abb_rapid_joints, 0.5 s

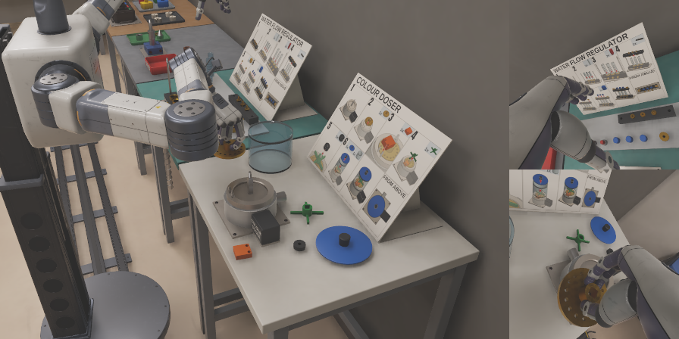R joints 91 41 -89 131 63 -115 126, 447 -172 171, 0 0 -100, 73 -68 0, 20, tips 15 28 124, 24 62 125, 6 63 125, -10 42 56, -22 42 51. L joints 127 57 -92 116 84 -106 83, 479 279 383, 0 0 -100, -86 -52 0, 96, tips 15 12 123, 21 -106 124, 4 -106 125, -13 -107 122, -28 -104 102. Torso joints 712. Base. Camera 289 -1259 809, 17 82 -55, 98 -21 0
T_ROB_R: MoveAbsJ [91.5,41.1,-88.8,130.9,63.0,-114.8,125.8], vmax, fine, tool0;
T_ROB_R: g_MoveTo 20.0;
T_ROB_R: Set_thumb [15.2,27.9,124.2];
T_ROB_R: Set_index [24.2,62.3,125.5];
T_ROB_R: Set_middle [6.3,63.5,125.0];
T_ROB_R: Set_ring [-10.4,42.0,56.4];
T_ROB_R: Set_little [-21.9,41.5,51.4];
T_ROB_L: MoveAbsJ [127.4,57.0,-91.8,115.7,83.5,-106.2,82.9], vmax, fine, tool0;
T_ROB_L: g_MoveTo 96.0;
T_ROB_L: Set_thumb [15.1,12.0,123.1];
T_ROB_L: Set_index [21.1,-105.7,124.2];
T_ROB_L: Set_middle [4.0,-106.2,125.3];
T_ROB_L: Set_ring [-12.5,-106.9,121.6];
T_ROB_L: Set_little [-28.1,-104.4,102.2];
Set_torso [712.5];
Set_base [0.0,0.0,0.0];

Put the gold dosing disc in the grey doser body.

T_ROB_R: MoveAbsJ [106.8,45.9,-107.0,119.0,74.5,-109.0,139.1], vmax, fine, tool0;
T_ROB_R: g_MoveTo 5.5;
T_ROB_R: Set_thumb [17.4,48.8,117.5];
T_ROB_R: Set_index [22.0,50.4,121.2];
T_ROB_R: Set_middle [6.0,54.7,121.3];
T_ROB_R: Set_ring [-10.6,42.2,56.3];
T_ROB_R: Set_little [-21.2,40.8,51.9];
T_ROB_L: MoveAbsJ [127.3,57.2,-91.8,115.9,83.4,-106.1,83.0], vmax, fine, tool0;
Set_torso [714.1];
Set_base [0.0,0.1,0.0];
